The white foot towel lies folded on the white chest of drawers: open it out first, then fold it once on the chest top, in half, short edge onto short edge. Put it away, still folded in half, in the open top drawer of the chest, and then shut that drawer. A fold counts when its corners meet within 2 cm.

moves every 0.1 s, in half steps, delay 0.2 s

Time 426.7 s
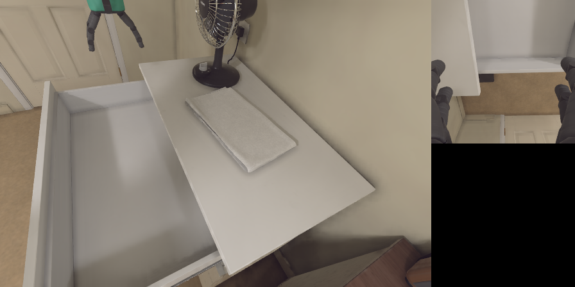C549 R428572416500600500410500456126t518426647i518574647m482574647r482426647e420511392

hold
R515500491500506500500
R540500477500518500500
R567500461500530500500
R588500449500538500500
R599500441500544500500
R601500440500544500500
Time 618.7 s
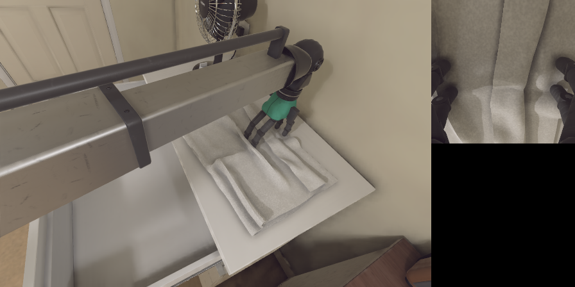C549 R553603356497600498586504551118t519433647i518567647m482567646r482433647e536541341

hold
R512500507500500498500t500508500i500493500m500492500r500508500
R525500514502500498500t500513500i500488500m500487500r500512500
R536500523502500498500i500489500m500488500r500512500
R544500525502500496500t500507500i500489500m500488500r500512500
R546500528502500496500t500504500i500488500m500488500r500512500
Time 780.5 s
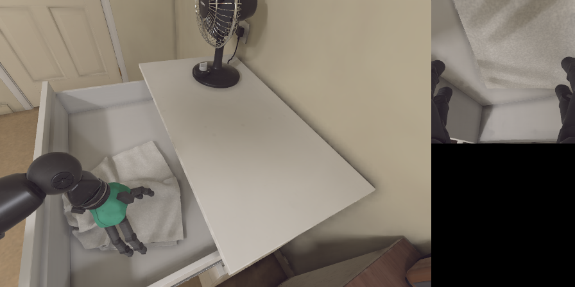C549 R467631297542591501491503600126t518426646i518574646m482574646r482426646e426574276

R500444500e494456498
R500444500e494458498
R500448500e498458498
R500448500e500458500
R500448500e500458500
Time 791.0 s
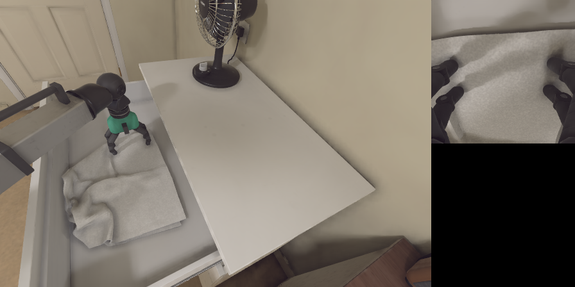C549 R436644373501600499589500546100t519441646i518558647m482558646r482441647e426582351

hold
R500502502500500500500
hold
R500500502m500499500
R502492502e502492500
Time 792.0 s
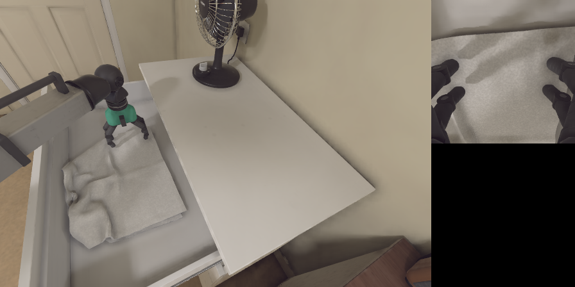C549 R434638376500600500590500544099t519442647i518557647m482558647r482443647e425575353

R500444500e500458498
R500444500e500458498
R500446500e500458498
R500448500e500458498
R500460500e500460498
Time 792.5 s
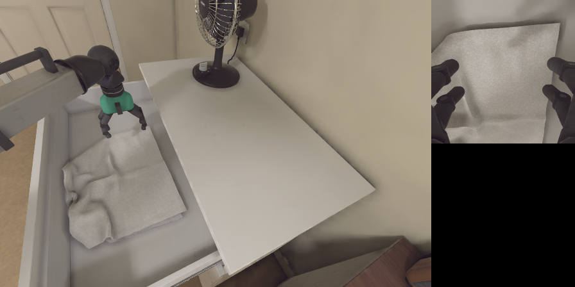C549 R434626376500600500590500544100t519442647i518558647m482558647r482442647e425563353

R500476500e500476498
hold
hold
hold
hold
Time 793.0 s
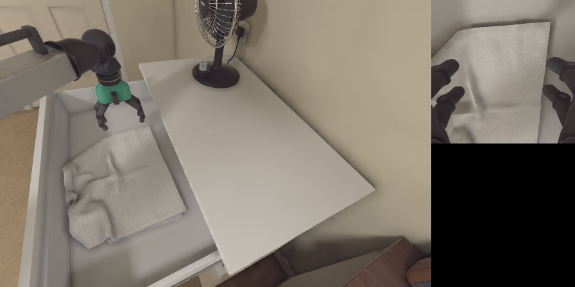C549 R434619376500600500590500544100t519442647i518558647m482558647r482442647e425557353

R514500475500484500500t500506500i500495500m500495500r500505500
R530500446500466500500t500512500i500488500m500489500r500511500
R545500417500450500500m500489500r500511500
R554500402500436500500t500507500i500488500m500489500r500511500
R558500394500432500500t500504500i500488500m500489500r500511500
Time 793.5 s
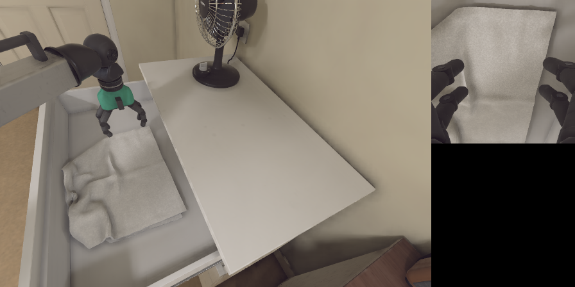C549 R441619365500600500577500564080t519452647i518549647m482549647r482451647e430557342

R559500392500432500500t500503500i500488500m500489500r500512500
R559500392500430500500t500505500i500488500m500488500r500512500
R559500392498430500500t500507500i500488500m500488500r500512500
R558500394498430498500t500511500i500495500m500494500r500506500
R558500394500430498500t500512500i500495500m500494500r500506500
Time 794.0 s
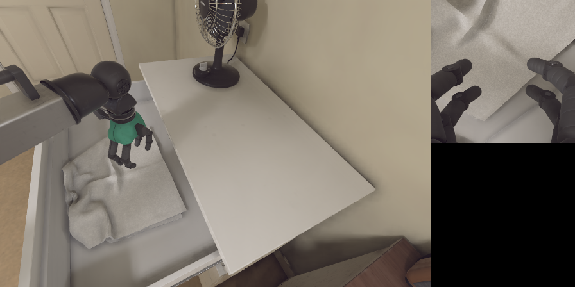C549 R457619335500600500521500598056t519460647i518532647m482532647r482467647e443557314

R559500392500430500500t500505500i500498500m500498500r500502500
R556500398498434500500t500506499i500485497m500485497r500514497
R544500419498448500500t500504500i500498500m500498500r500502500
R528500444498464498500t500509498i500490497m500489497r500511497
R514500473498480498500t500502500i500505501m500505501r500496501
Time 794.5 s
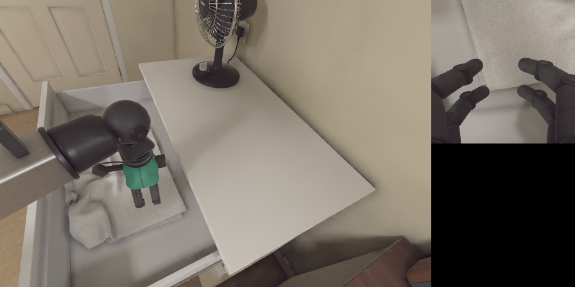C549 R472619307499600501461499592033t519472646i518521646m482521646r482478646e455557289

hold
hold
R500500500
R504500502
R519500510r500499500
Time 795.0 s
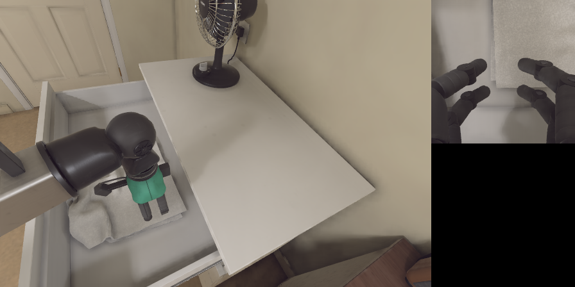C549 R474619304500600500453500588035t519474646i518525647m482525647r482475647e456557286

R533500517
R525500512
R508500505
R500500500
hold
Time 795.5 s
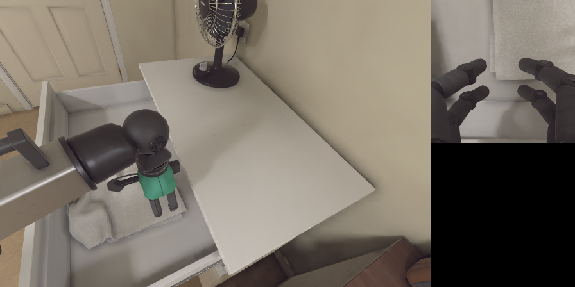C549 R479619306500600500453500588035t519474646i518525647m482526647r482474647e461557289

R500502500
R500510500e500510500
R500526500e500526500
R500542500e500538500
R500550500e500544500
R500552500e500544500
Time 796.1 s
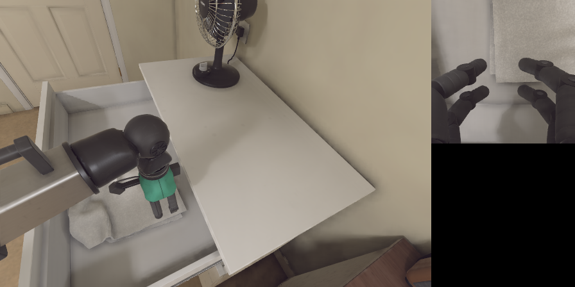C549 R479624306500600500453500588035t519474646i518525647m482526647r482474647e461562289

R500548500e500542500
R500538500e500538500
R500520500e500520500
hold
hold
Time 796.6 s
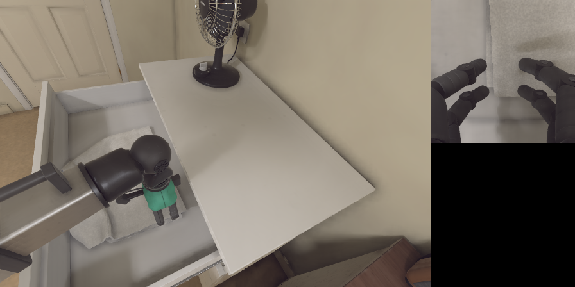C549 R479634306500600500453500588035t519474646i518525647m482526647r482474647e461573289

hold
hold
R504500496500504500500
R507500492500506500500
R504500494500504500500
R502500498500502500500
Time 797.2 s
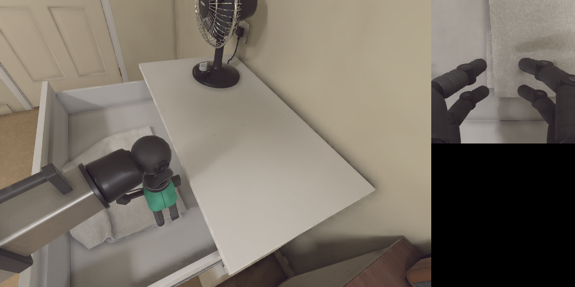C549 R480634306500600500455500589035t519474646i518525647m482526647r482474647e462573288

hold
hold
hold
R500510498e500510498
R500526498e500526498
R500538500e500538500
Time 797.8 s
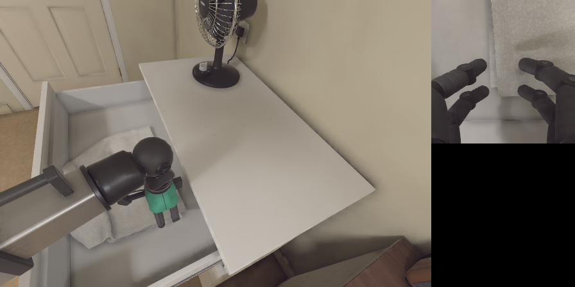C549 R480635305500600500456500590035t519474646i518525647m482526647r482474647e462573288

R500540502e500540500
R500530500e500530500
R500514500e500514500
hold
hold
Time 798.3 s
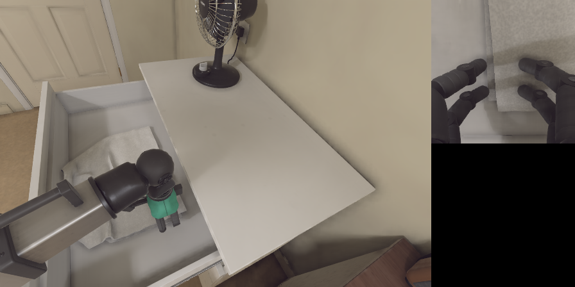C549 R480643305500600500456500590035t519474646i518526647m482526647r482474647e462582288

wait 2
Rt500504500i500495500m500495500r500505500
hold
Rt500504500i500495500m500495500r500505500
Rt500504500i500495500m500495500r500505500
Rt500504500i500495500m500495500r500505500
Rt500504500i500495500m500494500r500505500
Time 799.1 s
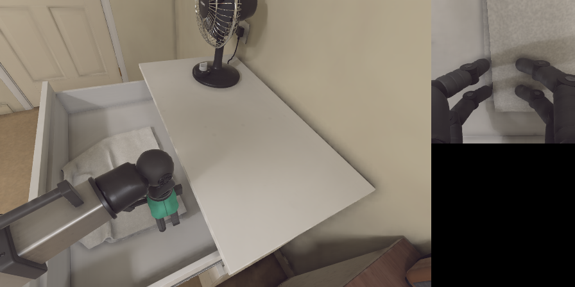C549 R480643305500600500456500590027t519479646i518521647m482521647r482479647e462581288

Rt500504500i500495500m500494500r500505500
Rt500504501i500494500m500494500r500505500
Rt500504501i500494500m500494500r500505500
Rt500505500i500494500m500494500r500505500
Rt500506500i500494500m500493500r500506500
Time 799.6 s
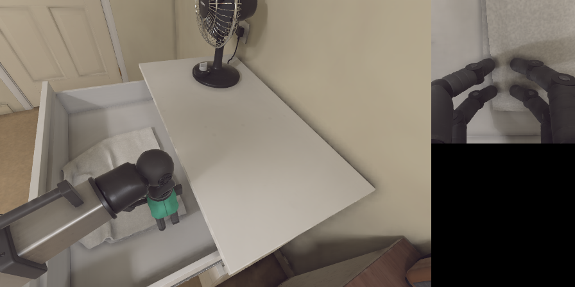C549 R480643305500600500456500590013t519485647i518514647m482514647r482486647e462581288

Rt500506499i500494499m500493499r500506499
Rt500506499i500493499m500493499r500506499
Rt500506499i500493499m500492499r500506499
hold
Rt500502499i500498499m500496498r500508499
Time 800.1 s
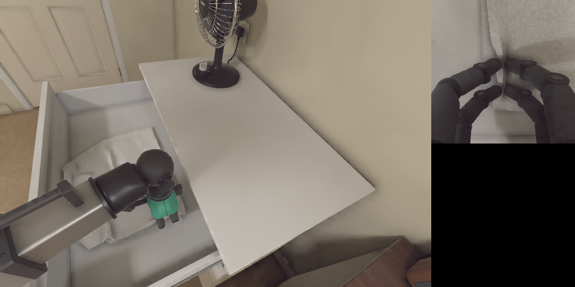C549 R480643305500600500456500590002t519491648i518509648m482508648r482491648e462581288

Rt500506497i500491496m500490495r500509496
Rt500510496i500486494m500485493r500513494
Rt500513494i500482491m500480490r500517491
Ri500482492
Rm500481491
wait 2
R500498500
R500492500
R500488500
R500490500
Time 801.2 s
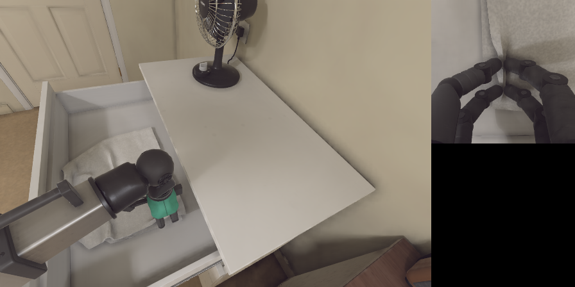C549 R480642305500600500456500590001t519492648i518509648m482508648r482492648e462581288

hold
hold
hold
R498500498
R488500493
R479500490
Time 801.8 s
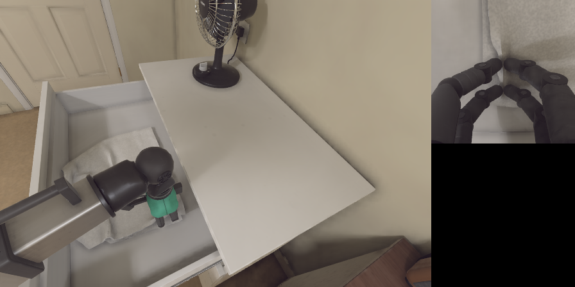C549 R480641305500600500456500590001t519492647i518509648m482508648r482492648e462579288

R485500493
R494500498
hold
hold
hold
hold
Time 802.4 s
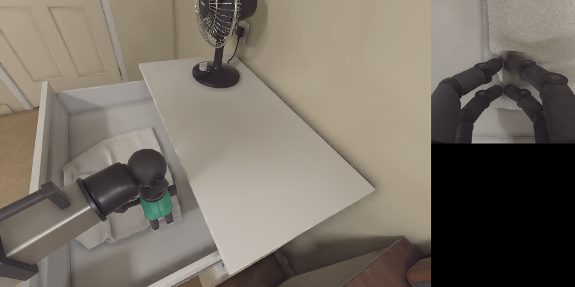C549 R477641304500600500456500590000t519493647i518509648m482508648r482492648e459579286

hold
hold
hold
hold
R500504500
R500508500
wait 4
Rt500508496i500485493m500484492r500513493
Rt500497499i500499497m500499497r500500497
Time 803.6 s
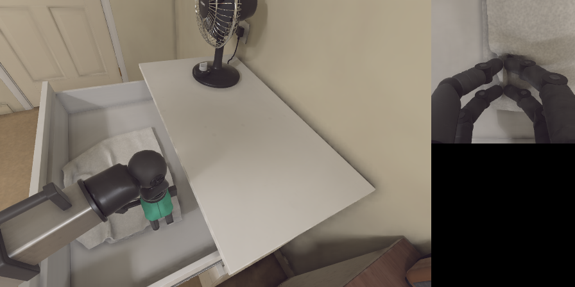C549 R477642304500600500456500590000t519493647i518509648m482508648r482492648e459580286

Rt500484500i500514499m500515499r500486499
Rt500480500i500520499m500520499r500481499
Rt500483500i500519500m500520499r500482500
Rt500492500i500510500m500511500r500490500
Rt500498500m500504500
hold
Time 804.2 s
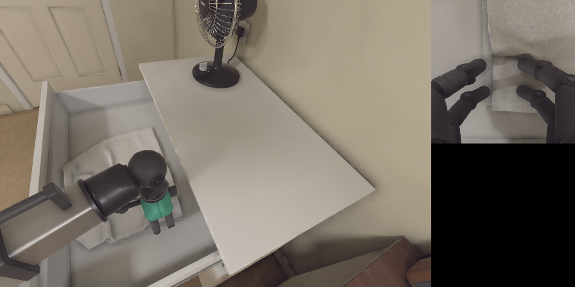C549 R477642304500600500456500590039t519472647i518527646m482527646r482473646e459580286

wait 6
R500494500
R500482500e502482500
R500466500e502468500
R500460500e502460500
R500464500e500464500
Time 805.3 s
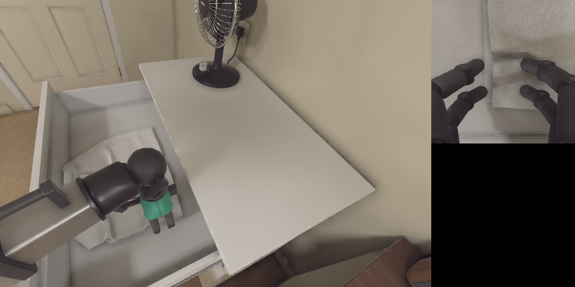C549 R477638304500600500456500590040t519472647i518528646m482528647r482472646e459577286

R500478500e500478500
hold
hold
hold
hold
R484500519t500496500i500505500m500504500r500496500
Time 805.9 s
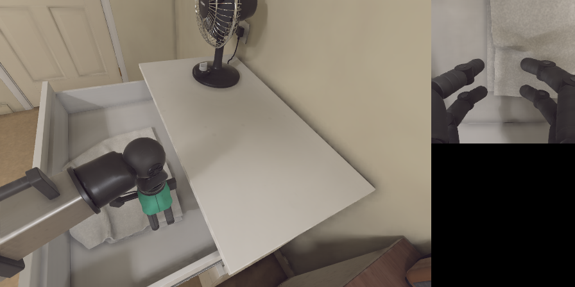C549 R477633304500600500456500590040t519472647i518528646m482528647r482472646e459571286

R467500540t500487500i500513500m500513500r500487500
R451500556500498500500t500480500i500521500m500521500r500480500
R441500568t500475500i500525500m500525500r500475500
R436500575500498500500t500474500i500527500m500527500r500473500
R436500575t500477500i500524500m500524500r500477501
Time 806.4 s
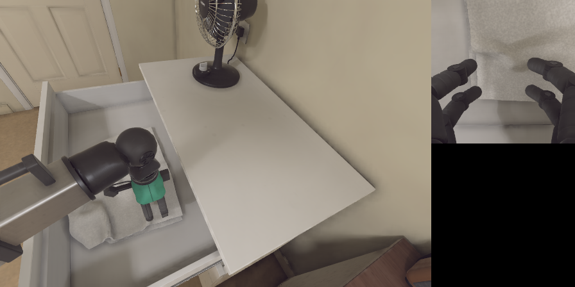C549 R469633313500600500456500590072t519455647i518543647m482543647r482457647e450571297

R434500575502496502500t500485499i500518499m500518499r500482499
R438500571t500492499r500490499
R451500556500498500500t500496500
R467500540
R483500519
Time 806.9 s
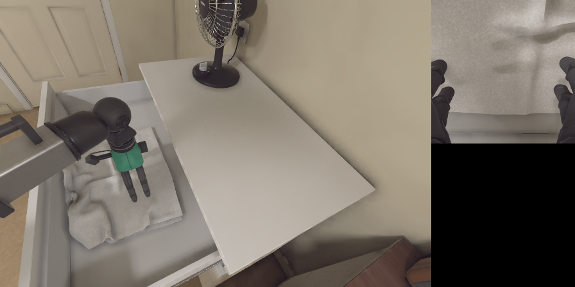C549 R451633333500600500454500589126t519427646i518574646m482574646r482427646e436571314

Rt500501500
R500500500
hold
hold
R500510500e502510498
R500526500e500526498
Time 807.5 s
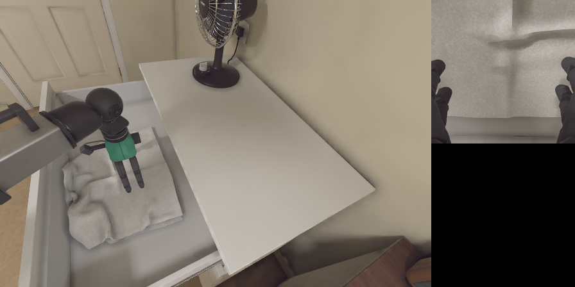C549 R448633337500600500453500588126t519426647i518574646m482574646r482426646e435571316

R500536500e500536498
R500536500e500536498
R500526500e500526498
hold
hold
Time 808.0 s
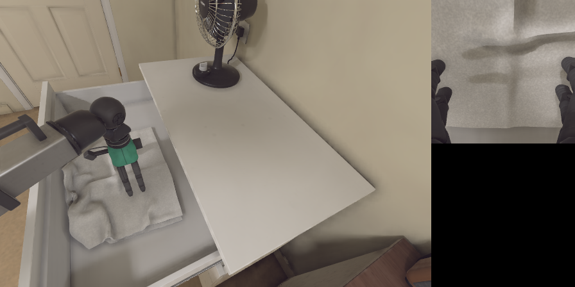C549 R448640337500600500453500588126t519426647i518574646m482574646r482426646e435579316

hold
hold
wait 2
R500502500
R500504500
R500506500
